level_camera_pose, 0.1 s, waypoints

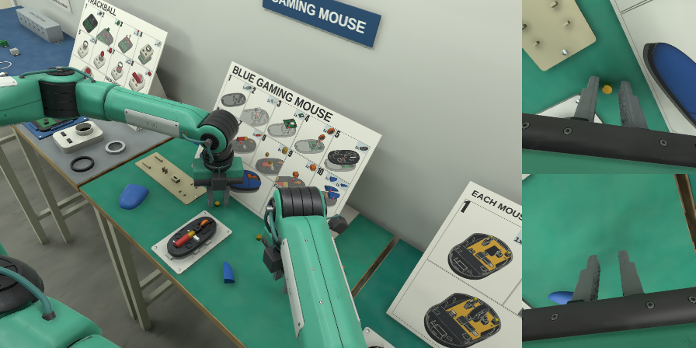R 88 634 393, 0 100 0, 50 0 -87, 23. L -59 662 626, -1 100 -1, 99 1 16, 25. Camera 1478, 5 67 74, 100 -7 0
R522658348500600500550500413023 L485666407499600499599501516025

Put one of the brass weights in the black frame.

R522658348500600500551500414023 L485666407499600499599501516022
